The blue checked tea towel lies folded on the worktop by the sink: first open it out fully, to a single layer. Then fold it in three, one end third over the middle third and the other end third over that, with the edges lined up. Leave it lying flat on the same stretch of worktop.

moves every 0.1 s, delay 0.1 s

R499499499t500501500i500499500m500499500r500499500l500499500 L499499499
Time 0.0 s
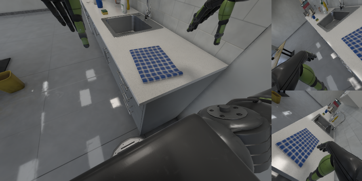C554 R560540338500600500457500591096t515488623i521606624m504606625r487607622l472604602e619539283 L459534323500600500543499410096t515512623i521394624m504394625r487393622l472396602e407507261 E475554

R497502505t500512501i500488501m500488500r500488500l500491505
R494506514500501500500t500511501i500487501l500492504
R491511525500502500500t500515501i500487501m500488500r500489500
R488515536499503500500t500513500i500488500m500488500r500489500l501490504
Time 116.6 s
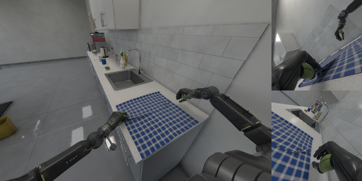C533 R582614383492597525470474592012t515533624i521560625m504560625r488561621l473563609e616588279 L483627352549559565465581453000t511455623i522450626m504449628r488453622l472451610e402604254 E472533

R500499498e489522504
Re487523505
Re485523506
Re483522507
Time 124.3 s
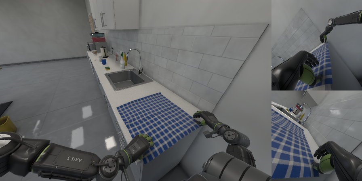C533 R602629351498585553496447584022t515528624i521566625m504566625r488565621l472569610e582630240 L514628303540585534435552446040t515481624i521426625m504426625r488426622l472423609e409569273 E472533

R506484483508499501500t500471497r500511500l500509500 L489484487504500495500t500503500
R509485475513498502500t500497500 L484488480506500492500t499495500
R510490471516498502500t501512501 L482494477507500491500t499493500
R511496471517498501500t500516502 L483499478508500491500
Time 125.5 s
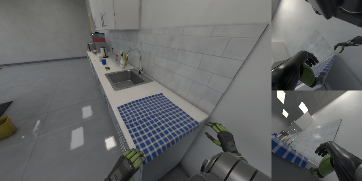C533 R610632333488536593496407536050t515514625i521579625m504579625r488580621l472581610e559638240 L504630289565553555460585466047t515484624i521423625m504423625r488422621l473420609e391607237 E472533

R490508525506499501500 L516508510
R490499526 L518502511501501499500
R494494515 L515498509
R497493504 L509497505
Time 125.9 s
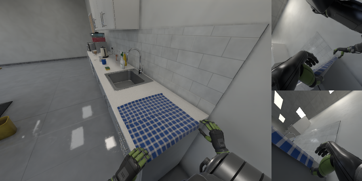C533 R607635342486528595497404527050t515514625i521579625m504579625r488580621l472581610e556640249 L511634293568547556464588470047t515484624i521423625m504423625r488422621l473420609e398613239 E472533

L503498501
hold
hold
hold
hold
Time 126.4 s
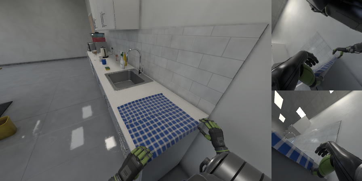C533 R606634343487528595497404528050t515514625i521579625m504579625r488580621l472581610e556640250 L513633294568547556464588470047t515484624i521423625m504423625r488422621l473420609e400614240 E472533

R498505498 L499500500
R497511496 L498502500
R496511499 L497502500
R496507504 L497501501
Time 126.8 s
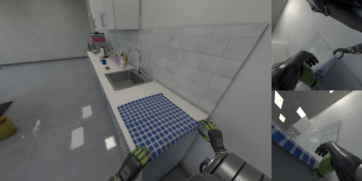C533 R606637342487528595497404528050t515514625i521579625m504579625r488580621l472581610e556640250 L513634294568547556464588470047t515484624i521423625m504423625r488422621l473420609e400614240 E472533

R495502508 L497500502
R494499510
R495496507 L498499501
R497494503 L498498500
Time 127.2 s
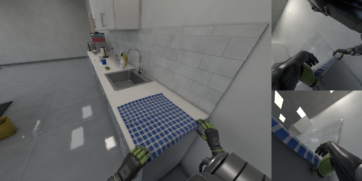C533 R604638346486528595497404528050t515514625i521579625m504579625r488580621l472581610e555640252 L512634295568547556464588470047t515484624i521423625m504423625r488422621l473420609e400614241 E472533

R499493500
R499492499t501502500 L499497500
R500491498 L499497500
R501491496t502502499 L499497499
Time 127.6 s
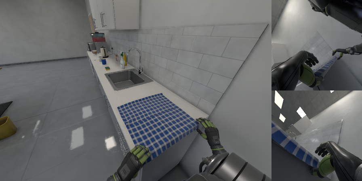C533 R604636346486528595497404528051t514513625i521579625m504579625r488580621l472581610e554640252 L512633295568547556464588470047t515484624i521423625m504423625r488422621l473420609e400613241 E472533

R503490494t501501500 L499497499
R503491493
R501493495
hold
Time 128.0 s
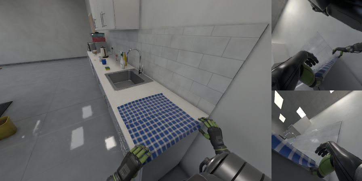C533 R605632344487528595497404528049t515515625i521579625m504579625r488580621l472581610e555640250 L512633295568547556464588470047t515484624i521423625m504423625r488422621l473420609e399613240 E472533

R499499500
hold
hold
hold
R500499499t500505500i500495500m500495500r500495500l500497500 Lt500495500i500504500m500505500r500505500l500505500
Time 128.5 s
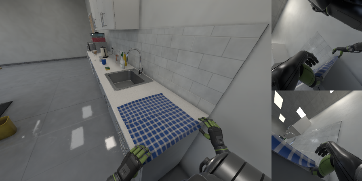C533 R605632344487528595497404528049t515515625i521579625m504579625r488580621l472581610e555640250 L512633295568547556464588470047t515484624i521423625m504423625r488422621l473420609e399613240 E472533

R500499498
R500499498t500505500i500495500m500495500r500495500l500497500 L500499499i500504500m500505500r500505500l500505500
R500499498t500505500i500495500m500495500r500495500l500497500 Lt500496500i500504500m500505500r500505500l500505500
R500499498i500495500m500495500r500495500l500497500 Lt500496500i500504500m500505500r500505500l500505500
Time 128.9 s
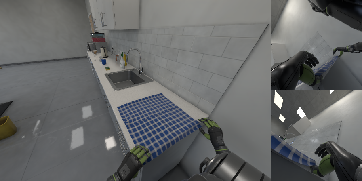C533 R605632343487528595497404528039t516520625i521574625m504574625r488575621l472578610e555640250 L512633295568547556464588470037t515480624i521427625m504428625r488428621l472425609e399613240 E472533

R500499498t499504500i500496500m500495500r500496500l500497500 L499499499t500496500i500504500m500505500r500505500l500505500
R500499498t499505500i500496500m500495500r500496500l500496500 L499499498t500496500i500504500m500505500r500505500l500505500
R500499497t500505500i500496500m500495500r500496500 Lt500496500i500504500m500505500r500505500l500505500
Rt500505500i500496500m500495500r500496500l500496500 L500499499t500496500i500504500m500505500r500505500l500505500
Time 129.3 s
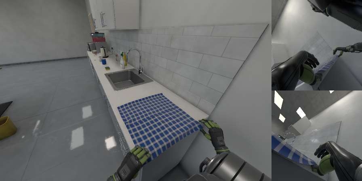C533 R605632342487528595497404528028t515525625i521569625m504568625r488569621l472574610e555640249 L512632295568547556464588470027t515475624i521432625m504434625r488434622l472432609e399613240 E472533

R499499498t500505500i500495500m500495500r500496500l500496500 L500499499t500495500i500504500m500505500r500505500l500505500
R500499498t500505500i500495500m500495500r500496500l500495500 Lt500495500i500504500m500505500r500505500l500505500
R500499498t500505500i500495500m500495500r500496500l500494500 Lt500495500i500504500m500505500r500505500l500505500
R500499498t500505500i500495500m500495500r500496500l500494500 L500499499t500495500i500504500m500505500r500505500l500505500
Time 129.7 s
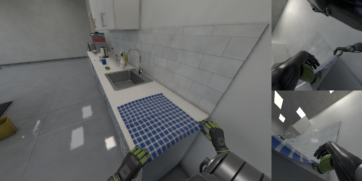C533 R606632342487528595497404528016t515531625i521563625m504561625r488564621l472569610e555640249 L512632295568547556464588470016t515470624i521437625m504440625r488440622l472438609e399613240 E472533

R500499498t500505500i500495500m500495500r500496500l501494500 Lt500495500i500504500m500505500r500505500l500505500
Rt500506500i500495500m500495500r500496500l501493500 L499499499t500495500i500504500m500505500r500505500l500505500
Rt500506500i500495500m500495500r500496500l500494500 L499499499t500495500i500504500m500505500r500505500l500505500
Rt500506500i500495500m500495500r500496500l500494499 Lt500495500i500505500m500506500r500505500l501505500
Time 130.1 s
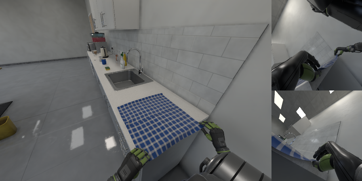C533 R606632341487528595497404528004t515537625i521557625m504555626r488559621l473561610e555640249 L512632294568547556464588470005t516464625i521442625m504446626r488446622l472444609e399614240 E472533

Rt500506500i500495500m500495500r500496500l500494499 Lt499495500i500505500m500506500r500505500l501505500
Rt500507499i500494499m500494499r500495500l500494500 Lt499495500i500505500r500505500l500505500
Rt500508499i500493499m500493499r500495500 Lt500493500i500505500l500503500
Rt500505498i500495498m500497498r500493500l500495500 Lt500492499i500506499
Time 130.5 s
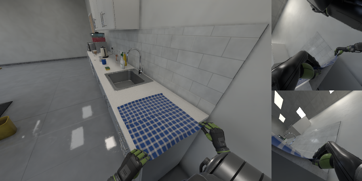C533 R606632341487528595497404528000t515539626i521554626m504553627r488554622l472554609e555640249 L512632294568547556464588470000t515461626i521446626m504450627r488452622l472450609e399614240 E472533

Rt501520493i499490496m501493496r500494500 Lt500494499i500507498
Rt503534485i498482493m501489494 Lt501480493i499512496m501507496
Rt505543477i497478489m501485492 Lt503466485i498519492m501511494
Lt505456477i497524488m502514492
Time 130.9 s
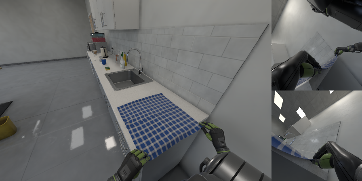C533 R606632341487528595497404528000t515542625i519552626m504553627r488547622l472549609e555640249 L512632294568547556464588470000t516459626i521448626m504451627r488453622l472451609e399614240 E472533

Ri501478489 Lm502513493
Lt504460478
Rm497485492
hold
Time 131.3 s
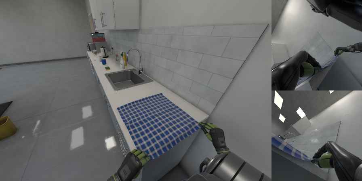C533 R606632341487528595497404528000t517542625i521552626m508553627r488547622l472549609e555640249 L512632294568547556464588470000t516455625i522448626m505452626r488453622l472451609e399614240 E472533

Rt504539478
Rm502492495
Rt505535480
hold
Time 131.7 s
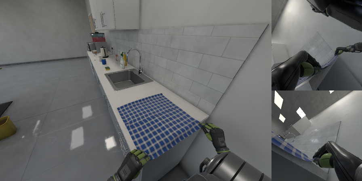C533 R606632341487528595497404528000t516547624i521554626m505542622r488547622l472549609e555640249 L512632294568547556464588470000t516455625i522448626m505452626r488453622l472451609e399613240 E472533

hold
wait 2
R500490497 L500490497
R500479497499500500500e505498491 L500480497500499500500
R497470503496500499500 L498471503499498501500
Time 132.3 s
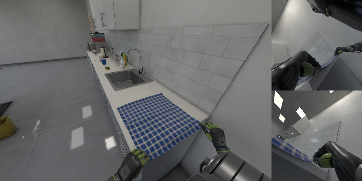C533 R606631341487528595497404528000t516547624i521554627m505543622r488547622l472549609e555640248 L512631294568547556464588470000t517455625i522447626m505452626r488453622l472451609e399613240 E472533

R493465510493499499500 L495466511497498503500e492482514
R491470517489499498500 L492470517495497505500e491471525
R489478521485499497500 L491478520494496506500e492464530
R488482522483500497500 L490483521493496507500
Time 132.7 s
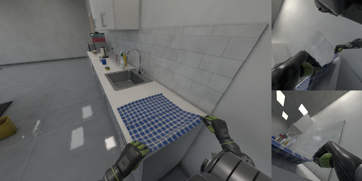C533 R604618345486539591495408538000t516547624i521554627m505543622r488547622l472549609e562638244 L510618299564552556461585465000t517454625i522447626m505452626r488453622l472451609e396606246 E472533

R488484520484500498500i498475488 L490485519493496507500
R492489511491500499500 L494491511496497505500
Li496525488
hold
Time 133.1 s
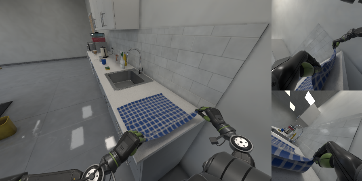C533 R600613352488557581492418556000t516547624i521555627m505543622r488547622l472549609e576632240 L507613306555563555456578455000t517454625i523447626m505452626r488453622l472451609e394591255 E472533

hold
hold
hold
hold
hold
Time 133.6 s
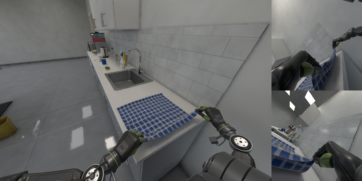C533 R600613352488557581492418556000t516548624i521555627m505543622r488547622l472549609e576632240 L507613306555563555456578455000t516454625i522447627m505452626r488453622l472451609e394591255 E472533

R497496504496500499500 L496496504498499501500
R494493511491500498500 L494493509496497504500
R491489517487500498500 L492490515494496506500
R488488522484499497500 L490488519492495508500e503453519
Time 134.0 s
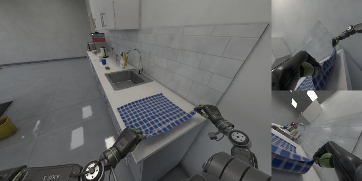C533 R598611356488564576490423563000t516548624i522555627m505543622r488547622l472549609e581630241 L505611309551567553454574451000t516454625i522446627m505452626r488453622l472451609e394587258 E472533

R486489526483499497500 L487489523490493509500e506447519
R486492527482500497500 L486493525489491509500e510449517
R485494528482500497500 L486496526488490508500
R484495528483500497500 L486497526488490508500
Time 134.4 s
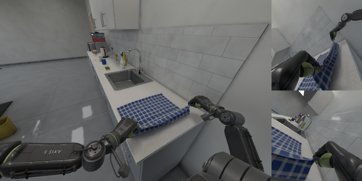C533 R592609366491582556486443581000t516548624i522555627m505543622r488547622l472549609e596622253 L499609319536581547452559435000t517454625i522446627m505451626r488453622l472451609e396566265 E472533

R484497529483500497500 L485498527488490509500e520453511
R484498529483500497500 L485499528488490509500e525452510
R484500530484500497500 L486501529487489508500e528458509
R483503531485500497500 L485504529487489507500e530465508
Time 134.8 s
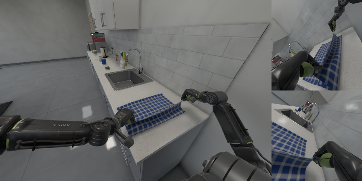C533 R586609379494594533484467593000t516548624i522555627m505543622r488547622l472549609e605609273 L492609332519592535457540419000t517453625i522445627m505451626r488453622l472451609e404547269 E472533

R482505531486500498500 L484506529487490506500e531472508
R482507530487500498500 L484508529488490505500e528485509
R485507526489500498500 L486507526489491504500e521499509
R489506522492500499500 L488507522491493503500e514509509
